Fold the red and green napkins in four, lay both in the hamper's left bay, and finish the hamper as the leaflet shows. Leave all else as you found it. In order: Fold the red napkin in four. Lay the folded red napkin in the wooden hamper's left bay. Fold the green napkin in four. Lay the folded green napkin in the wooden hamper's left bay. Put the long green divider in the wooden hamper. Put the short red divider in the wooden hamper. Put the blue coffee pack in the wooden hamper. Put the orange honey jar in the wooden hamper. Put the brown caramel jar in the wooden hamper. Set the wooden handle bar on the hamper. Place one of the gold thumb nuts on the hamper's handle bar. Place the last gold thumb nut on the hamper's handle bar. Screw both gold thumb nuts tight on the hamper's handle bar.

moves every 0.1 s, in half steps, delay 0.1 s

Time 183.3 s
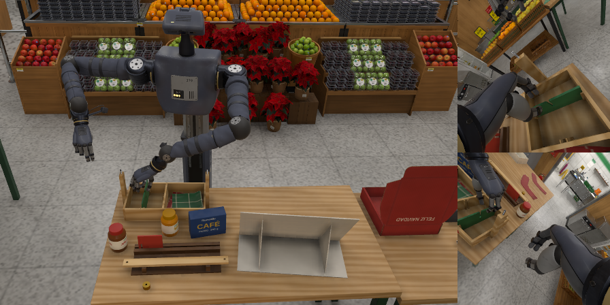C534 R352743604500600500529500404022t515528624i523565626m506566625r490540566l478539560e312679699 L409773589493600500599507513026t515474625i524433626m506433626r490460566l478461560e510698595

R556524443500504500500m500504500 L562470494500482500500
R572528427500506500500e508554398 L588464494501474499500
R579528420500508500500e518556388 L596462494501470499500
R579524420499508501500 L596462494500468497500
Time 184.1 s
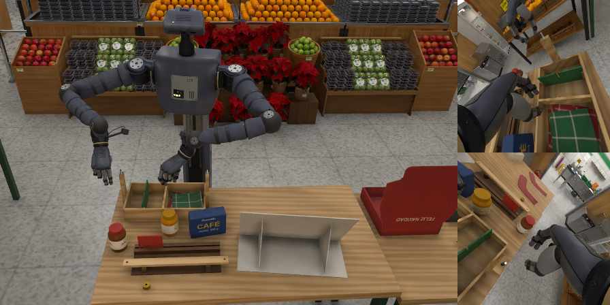C534 R379753576500600500521500402032t515523624i523570626m506570625r490540566l478539560e320700660 L442759587495600499588505547026t515474625i524433626m506433626r490460566l478461560e544693604

R576532420499506501500 L598460495501470496500
R574530422499506501500 L600458495501470496500
R576528423497508500500 L599460494503470497500
R576528423497508500500e584522426 L598464492501470499500e567470566
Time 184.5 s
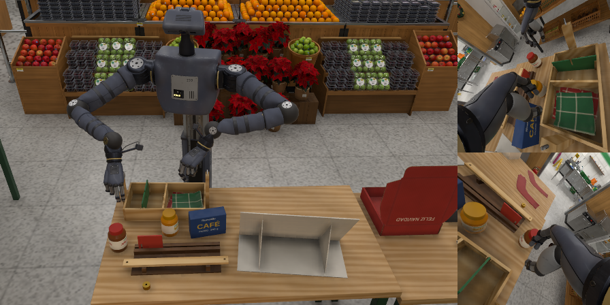C534 R395760559500600501516501401032t515523624i523570626m506570625r490540566l478539560e335709641 L463750585497600498575504566026t515474625i524433626m506433626r490460566l478461560e561688615

R577532422499508501500e591516430 L598468492500470497500
R577532419499506501500e600514436 L600470492503470497500
R577532419499506499500e607512443 L602474491503470497500
R573530423499508499500e609504450 L600476492503468497500
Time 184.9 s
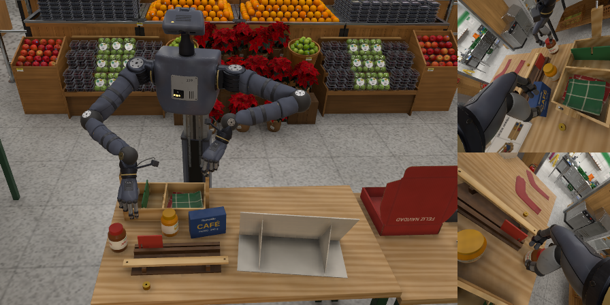C534 R414768540500600501510501401032t515523624i523570626m506570625r490540566l478539560e361713623 L487742584498600499556502583026t515474625i524433626m506433626r490460566l478461560e578682635

R559524440 L600476492503468497500
R542516457497504500500 L598476492501470499500
R520508477 L579480494501476499500
L555484495501482499500
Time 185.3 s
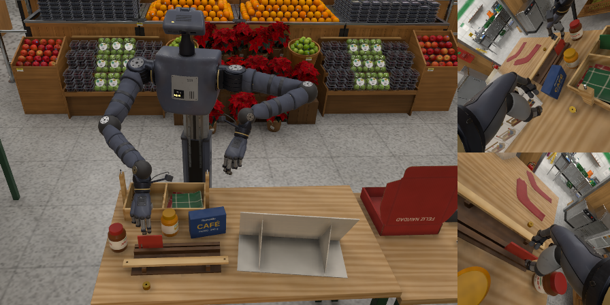C534 R425772529500600501507501400032t515523624i523570626m506570625r490540566l478539560e375713617 L506738582499600500538501592026t515474625i524433626m506433626r490460566l478461560e584680648

L527490498501490499500
hold
hold
hold
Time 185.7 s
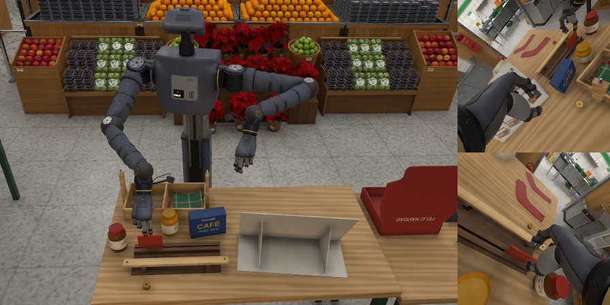C534 R426772528500600500506500400032t515523624i523570626m506570625r490540566l478539560e377713617 L513736582500600500530500595026t515474625i524433626m506433626r490460566l478461560e585680654

hold
hold
R499516499
R496534496
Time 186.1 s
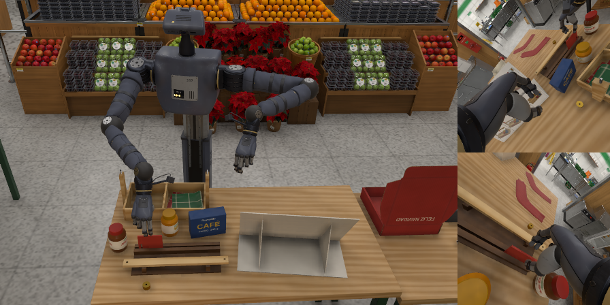C534 R426772528500600500506500400032t515523624i523570626m506570625r490540566l478539560e376713617 L514736582500600500530500595026t515474625i524433626m506433626r490460566l478461560e585680653

R497548494
R497548494
R500538497
R500522500499498501500
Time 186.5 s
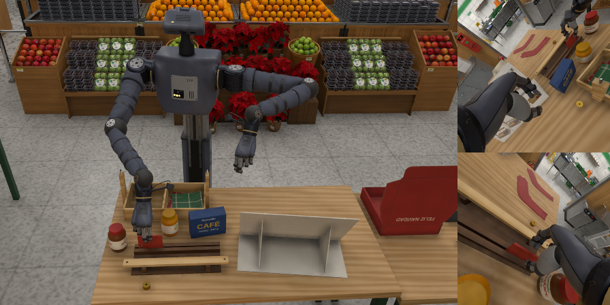C534 R425781527500600500506500400032t515523624i523570626m506570625r490540566l478539560e380716618 L513736582500600500530500595026t515474625i524433626m506433626r490460566l478461560e585680653

R500508500
R500502500500500500500
R500500500
hold
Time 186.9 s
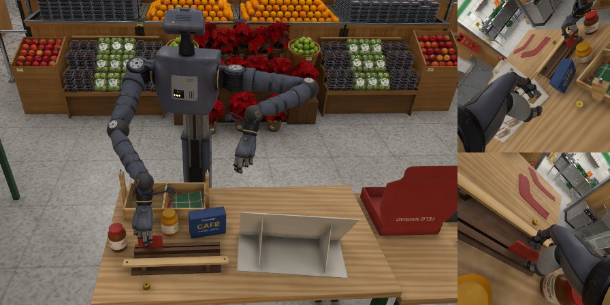C534 R425784527500600500507500400032t515523624i523570626m506570625r490540566l478539560e382717618 L513736582500600500530500595026t515474625i524433626m506433626r490460566l478461560e585680653

Rt500504500i500495500m500496500
Rt500505500m500495500
Ri500494500
Rt500504500i500494500m500495500
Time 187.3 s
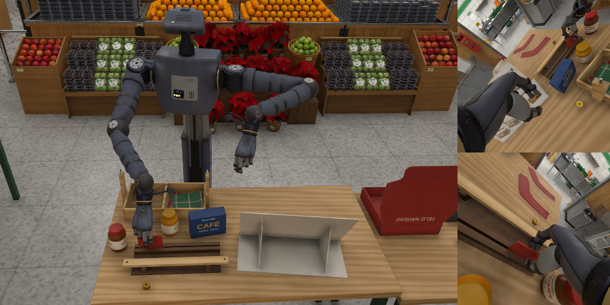C534 R425784527500600500507500400024t515527624i523566626m506567625r490540566l478539560e382717618 L513736582500600500530500595026t515474625i524433626m506433626r490460566l478461560e585680653

Rt500503500i500494500m500495500
Rt500503500i500494500m500495500
Rt500503500i500494500m500495500
Rt500504500i500494500m500495500
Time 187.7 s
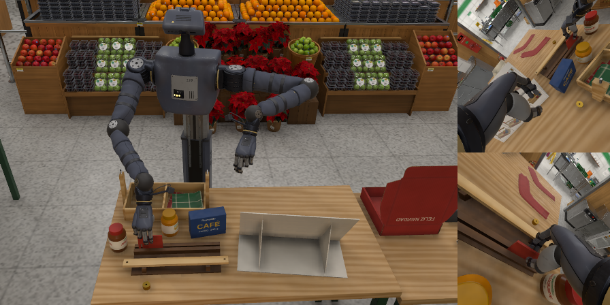C534 R425784527500600500507500400014t515531624i523559626m506561625r490540566l478539560e382717618 L513736582500600500530500595026t515474625i524433626m506433626r490460566l478461560e585680653

Rt500504500i500494499m500495500
Rt500504500i500494499m500495500
Rt500504500i500496500m500495500
Rt500502500i500498500m500495500
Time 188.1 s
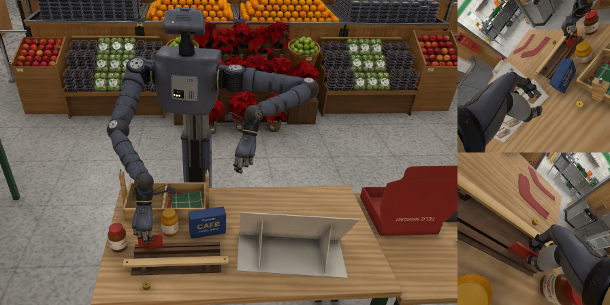C534 R425784527500600500507500400004t515534624i524553625m506555625r490540566l478539560e382717618 L513736582500600500530500595026t515474625i524433626m506433626r490460566l478461560e585680653

Rt501508497i499496498m500497498l500500499
Rt503524490i497488494m499491494r500500498l501500498
Rt505538479i495482490m498485489r500500497l501500497
Rt506539477i495480489m498483489
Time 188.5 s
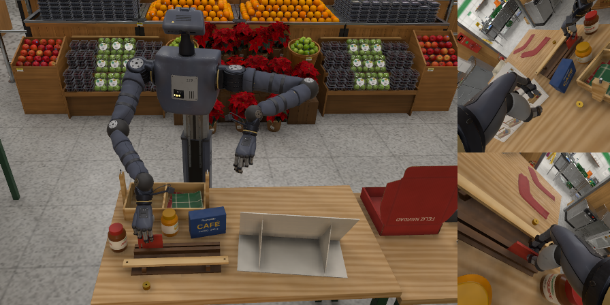C534 R425784527500600500507500400000t515537624i524552625m506552624r490540565l479539559e382717618 L513736582500600500530500595026t515474625i524433626m506433626r490460566l478461560e585680653

Rt506539478i494479489m498482489r500500497l501500497
R500492503r500500497
R500482503l501501498
R499464501r500500497l500500498
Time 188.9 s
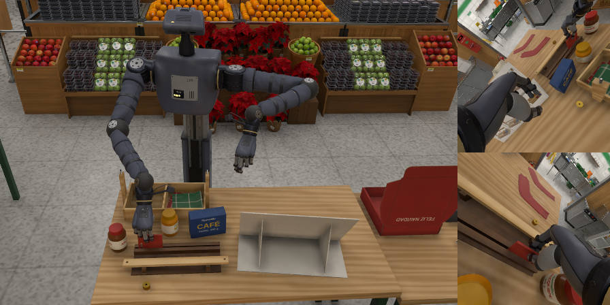C534 R426783527500600500507500400000t515538623i523552625m506552624r490540561l479539555e382717618 L513736582500600500530500595026t515474625i524433626m506433626r490460566l478461560e585680653

R499450499
R499448499i494478488r500501497l500500498
R500458500
R500476500
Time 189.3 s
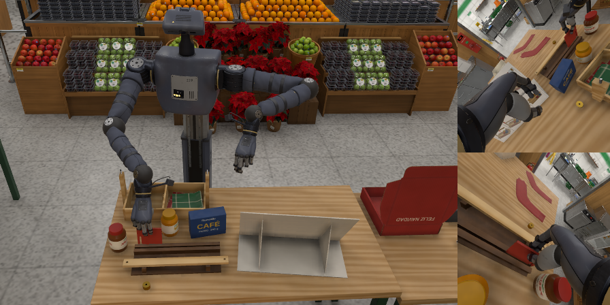C534 R426774527500600500507500400000t515538623i524552625m506552624r490540559l479539553e378714617 L513736582500600500530500595026t515474625i524433626m506433626r490460566l478461560e585680653

Rr499501498l500501499
hold
hold
R499484518r500502499l500501499e476492502 L479504504499504499500
R496466538 L453506510499510499500
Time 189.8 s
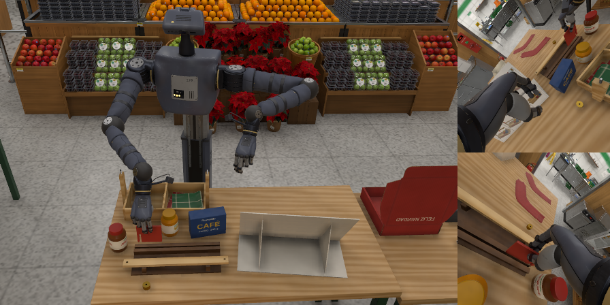C534 R425772527500600500507500400000t515538623i524552625m506552624r490541557l478540552e377713617 L513736582500600500530500595026t515474625i524433626m506433626r490460566l478461560e585680653

R489448559 L427510517500518500500
R485436578 L408510525500522500500
R482438592500502500500 L400514525500524500500e467502422
R485450601 L401514523500524500500
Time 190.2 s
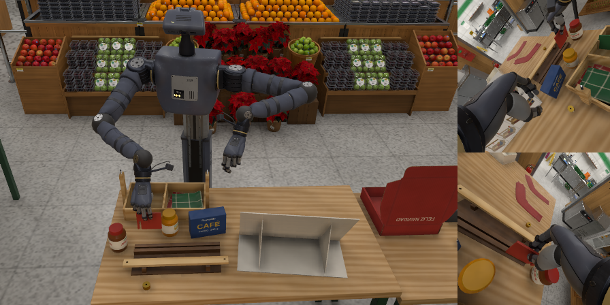C534 R424762538500600499507499400000t515538623i524552625m506552624r490543556l478541551e364711620 L500738585500600500541500591026t515474625i524433626m506433626r490460566l478461560e582681643

R485474606503502500500 L421512517500518500500
R485496612e439504541 L445510513500514500500
R485510615t505538478m498483490 L472504506
R487514616501502501500 L492502503
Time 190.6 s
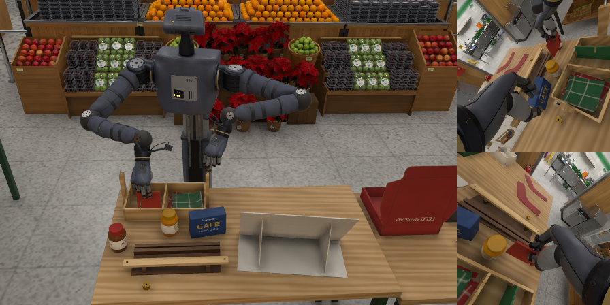C534 R421755560500600499505499400000t515538623i524552625m506552624r490543556l478541551e350712628 L482740588501600500554500584026t515474625i524433626m506433626r490460566l478461560e574682629

R488516617 L500500503
R491514612
R492512591503502500500e472510534
R492510565e482504524
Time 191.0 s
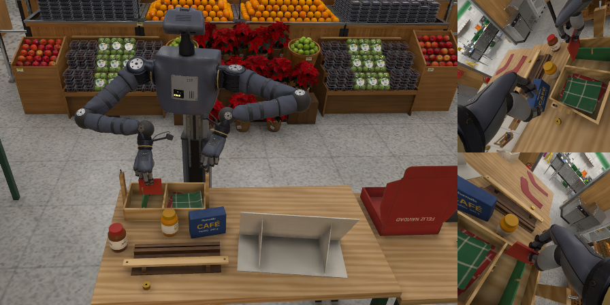C534 R418758587500600499504499400000t515538623i524551625m507552624r490543556l478541551e340716640 L481741589501600500554500584026t515474625i524433626m506433626r490460566l478461560e573682628

R496506535e490502513
hold
hold
hold
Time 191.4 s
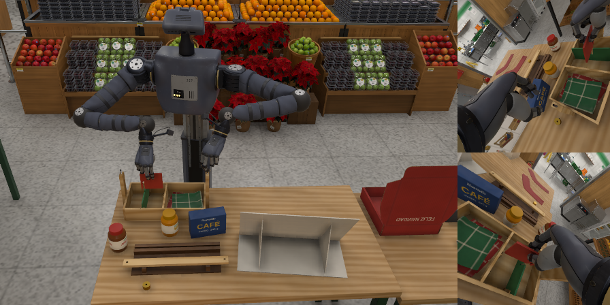C534 R417759594500600500504500400000t515538623i524551625m507552624r490543556l478541551e338716642 L481741589501600500554500584026t515474625i524433626m506433626r490460566l479461560e573682628

hold
R499506501493506501500
R499510501487512501500
R500508503490510501500
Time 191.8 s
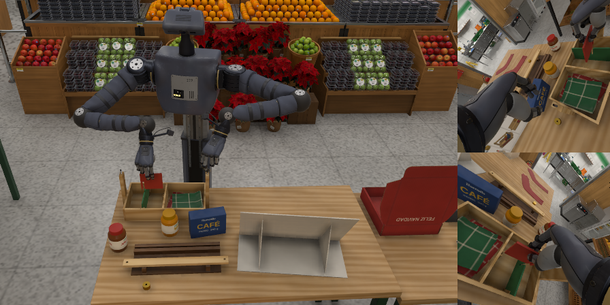C534 R417760593499600498502498400000t515538623i524551625m507552624r490543556l478541551e339717642 L481741589501600500554500584026t515474625i524433626m506433626r490460566l479461560e573682628

hold
Rt507538478i493478487
hold
hold
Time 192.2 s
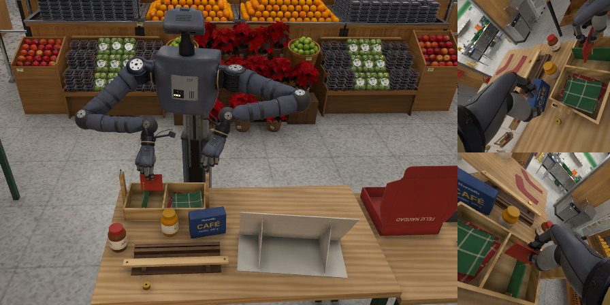C534 R417761593498600494498494400000t515538623i524551625m507552625r490543556l478541551e340719642 L481741589501600500554500584026t515474625i524433626m506433626r490460566l478461560e573682628

R501504501499500499500
R501508501
R500512503
R500512500
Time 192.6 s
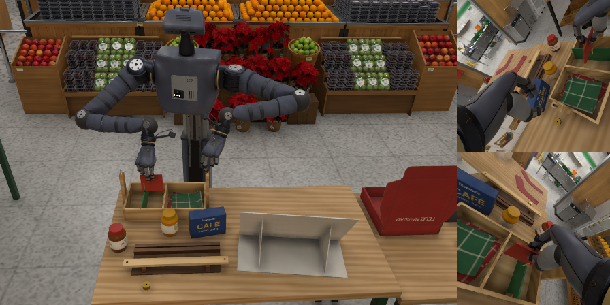C534 R417762593499600493498493400000t515538623i524551625m508552625r490543556l478541551e340719643 L481741589501600500554500584026t515474625i524433626m506433626r490460566l479461560e573682628

R500510500
R500508500
hold
hold
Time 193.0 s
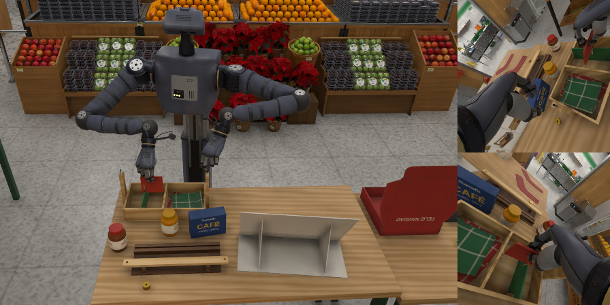C534 R417764594499600493498493400000t515538623i524551625m508552625r490543556l478541551e340720643 L481741589501600500554500584026t515474625i524433626m506433626r490460566l479461560e573682628

hold
R500504500500504500500
R500510500501506501500
R500516500
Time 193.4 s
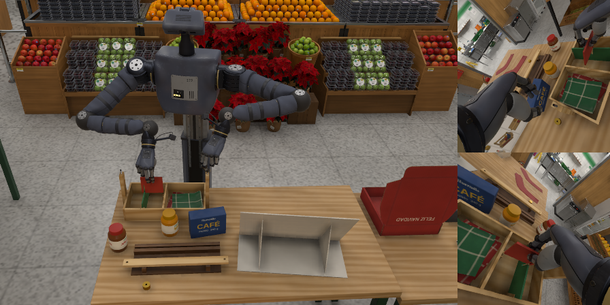C534 R417765594499600494496493400000t515538623i524551625m508552625r490543556l478541551e340721644 L481741589501600500554500584026t515474625i524433626m506433626r490460566l479461560e573682628

R500518500
R500520500
R501518501
R501516501
